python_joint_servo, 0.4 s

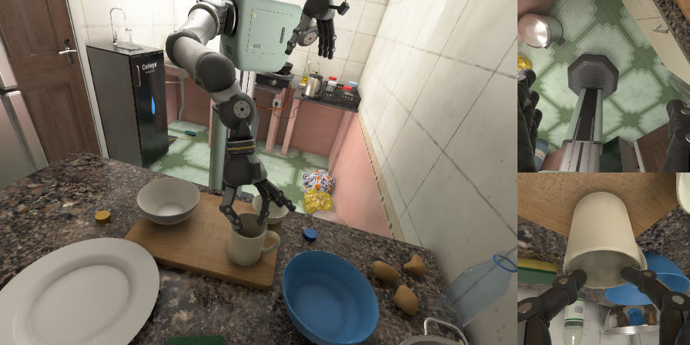R joints 72 37 -56 42 -64 -25 -11, 790 -417 127, 47 0 -88, 0 100 0, 33, tips 0 -26 145, 23 100 131, 0 25 147, -23 100 131. L joints 149 -8 -122 83 -55 63 -87, 479 -82 428, 0 0 -100, 0 -100 0, 126, tips 0 76 145, 23 -74 147, 0 -74 147, -23 -74 147. Torso joints 855. Camera 1101 -650 509, -67 50 -55, 51 85 15
right.servo_j([1.260, 0.638, -0.973, 0.742, -1.113, -0.431, -0.195])
right.gripper.move(0.033)
right.move_thumb(0.000, -0.026, 0.145)
right.move_index(0.023, 0.100, 0.131)
right.move_middle(0.000, 0.025, 0.147)
right.move_ring(-0.023, 0.100, 0.131)
left.servo_j([2.601, -0.135, -2.136, 1.443, -0.960, 1.097, -1.513])
left.gripper.move(0.126)
left.move_thumb(0.000, 0.076, 0.145)
left.move_index(0.023, -0.074, 0.147)
left.move_middle(0.000, -0.074, 0.147)
left.move_ring(-0.023, -0.074, 0.147)
torso.move(0.855)

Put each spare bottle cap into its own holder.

right.servo_j([1.284, 0.632, -0.947, 0.863, -1.209, -0.504, -0.064])
right.gripper.move(0.054)
right.move_thumb(0.000, -0.037, 0.145)
right.move_index(0.023, 0.102, 0.129)
right.move_middle(0.000, 0.036, 0.147)
right.move_ring(-0.023, 0.102, 0.129)
left.servo_j([2.602, -0.133, -2.136, 1.445, -0.960, 1.096, -1.514])
